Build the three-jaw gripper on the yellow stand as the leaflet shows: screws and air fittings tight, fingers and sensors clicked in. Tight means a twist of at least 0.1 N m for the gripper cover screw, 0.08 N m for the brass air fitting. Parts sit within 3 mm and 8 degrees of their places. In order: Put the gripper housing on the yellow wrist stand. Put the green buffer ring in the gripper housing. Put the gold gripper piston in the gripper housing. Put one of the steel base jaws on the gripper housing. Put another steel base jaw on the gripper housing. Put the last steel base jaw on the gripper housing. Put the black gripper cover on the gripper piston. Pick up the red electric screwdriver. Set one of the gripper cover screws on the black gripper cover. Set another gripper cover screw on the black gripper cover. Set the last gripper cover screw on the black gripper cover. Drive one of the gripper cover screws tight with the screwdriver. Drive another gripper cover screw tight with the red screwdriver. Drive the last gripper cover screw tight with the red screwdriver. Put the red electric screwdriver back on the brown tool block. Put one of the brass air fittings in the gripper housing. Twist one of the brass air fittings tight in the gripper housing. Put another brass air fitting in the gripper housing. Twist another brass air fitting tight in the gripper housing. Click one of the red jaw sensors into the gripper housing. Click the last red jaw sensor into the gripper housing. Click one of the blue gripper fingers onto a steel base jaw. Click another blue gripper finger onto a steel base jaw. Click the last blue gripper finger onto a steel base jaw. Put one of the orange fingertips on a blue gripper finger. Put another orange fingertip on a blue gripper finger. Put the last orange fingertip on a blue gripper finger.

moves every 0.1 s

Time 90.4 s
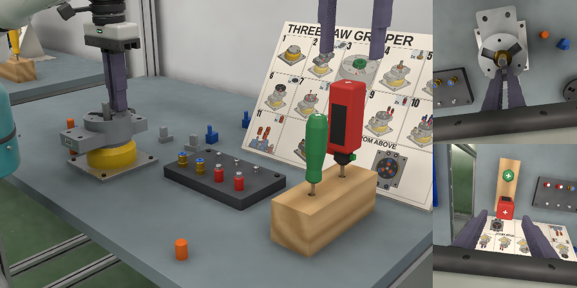C522 R550540426499600501430498571070e499495376 L449577491500600502428499569009e404519550

L500503502501498500500
L500504501501502501500
L501503501500504501500
L501503501500502500500
L501503500500498500500
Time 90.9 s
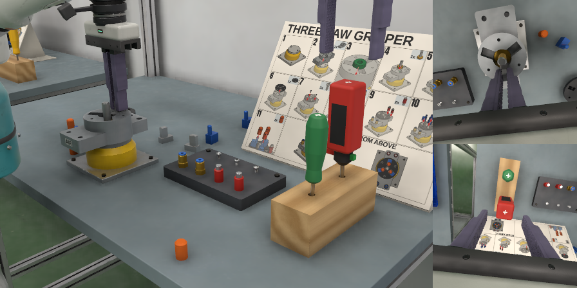C522 R550540426499600501430498571070e499495376 L449577491500600502429498571009e404519550

L501503499500496500500
L500503498500498500500
L500503498500502500500
L499503498500504500500
L499503497
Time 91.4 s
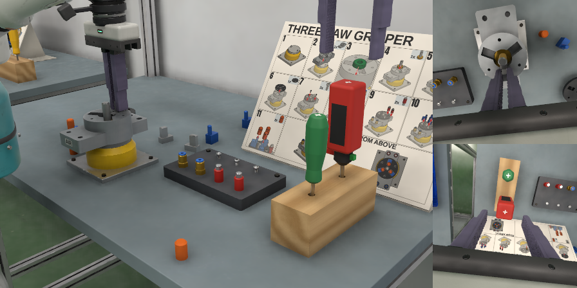C522 R550540426499600501430498571070e499495376 L449577491500600503429498571009e405519550

L498503497499499500500
L497503497499497500500
hold
L499503500500501501500
L498503500499503501500
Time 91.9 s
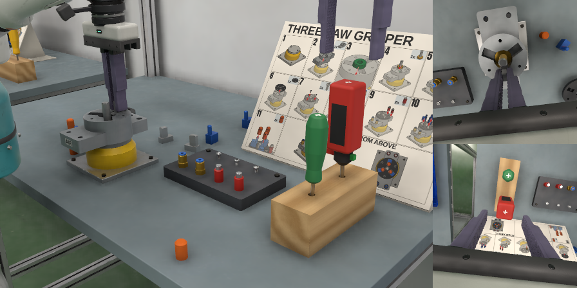C522 R550540426499600501430498571070e499495376 L449577491500600503428498570009e405519550

L498503500500503501500
hold
L498503500500501501500
hold
hold
L498502500
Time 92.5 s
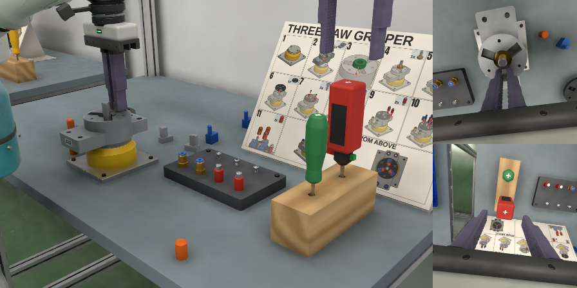C522 R550540426499600501430498571070e499495376 L449577491501600503430498571009e404519550

L499501501500499501500
L499501501500498501500
L500501501500499500514
L500501501500500500513
hold
